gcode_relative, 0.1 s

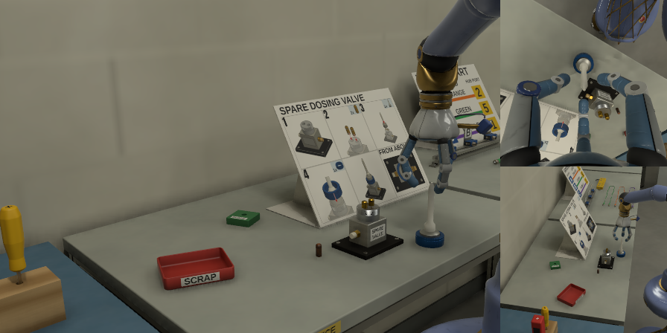R 274 -323 131, 0 1 -100, 41 91 1, 49, tips 0 -32 147, 28 16 147, -28 16 147. Camera 57 733 443, 50 -83 -25, -86 -51 -4

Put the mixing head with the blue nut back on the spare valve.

G91 G1 X0.2 Y0.0 Z-14.9 A0.0 B0.0 C0.0 S43.1
M100 (thumb) 0.0 2.6 0.0
M100 (index) -2.5 -1.8 0.0
M100 (middle) 2.3 -1.8 0.0
